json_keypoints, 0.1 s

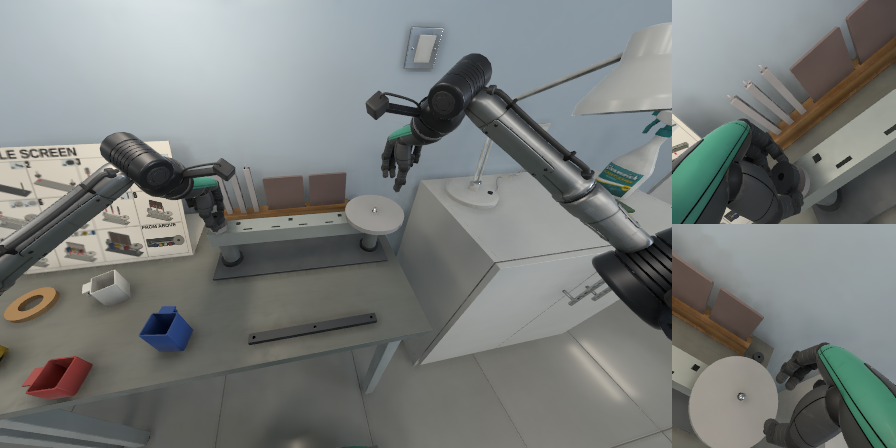R 594 -205 242, 0 0 -100, 100 -2 0, 42, tips 15 18 124, 24 76 125, 6 76 125, -10 40 66, -21 39 60. L 604 195 151, 0 0 -100, -100 2 0, 20, tips 16 -22 124, 15 -71 126, 6 -44 70, -10 -42 62, -22 -41 55. Base. Head -8 30. Camera 179 -13 493, 74 -12 -66, -14 -99 3
{"right": {"points": [594.5, -205.1, 362.2, 563.2, -204.3, 242.2, 625.6, -205.5, 242.2], "thumb": [15.3, 18.2, 123.9], "index": [23.6, 75.6, 125.3], "middle": [6.3, 75.5, 125.4], "ring": [-10.3, 40.2, 65.8], "little": [-21.4, 38.7, 60.0]}, "left": {"points": [603.6, 195.2, 271.1, 583.6, 195.7, 151.1, 624.0, 194.8, 151.2], "thumb": [15.8, -22.2, 124.1], "index": [15.0, -70.8, 125.7], "middle": [6.4, -44.3, 69.7], "ring": [-10.3, -41.9, 62.1], "little": [-21.6, -41.0, 55.2]}, "base": [0.0, 0.0, 0.000], "head": [-0.139, 0.524]}

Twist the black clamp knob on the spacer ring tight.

{"right": {"points": [594.4, -204.9, 362.3, 563.1, -204.2, 242.3, 625.5, -205.4, 242.3], "thumb": [15.4, 18.1, 123.9], "index": [23.8, 75.9, 125.3], "middle": [7.0, 75.5, 125.2], "ring": [-10.3, 40.1, 65.7], "little": [-21.2, 38.7, 60.0]}, "left": {"points": [603.5, 195.1, 271.1, 592.8, 195.4, 151.1, 614.6, 194.9, 151.1], "thumb": [14.8, -32.9, 122.1], "index": [16.0, -59.3, 123.6], "middle": [6.3, -44.3, 69.8], "ring": [-10.4, -41.9, 61.9], "little": [-22.0, -41.0, 54.8]}}
